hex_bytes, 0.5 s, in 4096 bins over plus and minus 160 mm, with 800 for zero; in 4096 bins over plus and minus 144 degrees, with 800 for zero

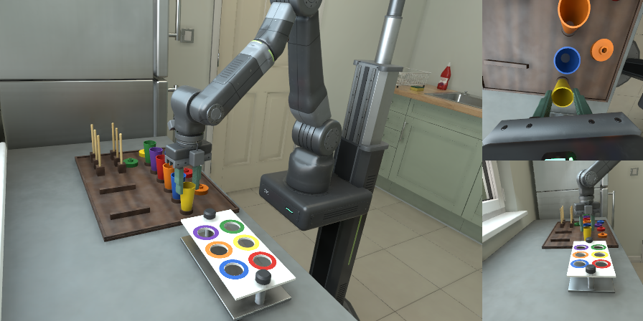R -99 439 837, 0 100 0, 75 0 67, 40. Base. Camera 523, 4 39 92, 100 -9 0

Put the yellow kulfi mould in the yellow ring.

7B97F95BE7FF8007FBBA9800800800
